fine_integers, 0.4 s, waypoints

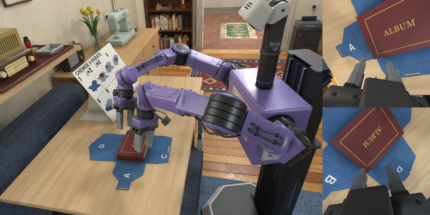R 600 -71 72, 14 37 -92, 68 64 36, 46. L 521 73 70, 17 21 -96, -70 -66 -27, 46. Base. Camera 457 772 685, -2 -84 -54, -100 7 -7
60012,-7053,7208,-11760,-28358,-6296,4620,52095,7301,6990,-26439,11310,-1088,4600,0,0,0

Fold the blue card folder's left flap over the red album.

56045,-12436,6734,-18931,-23878,-4137,5820,56188,12829,6705,-24282,19294,-1508,5801,-3,1,6
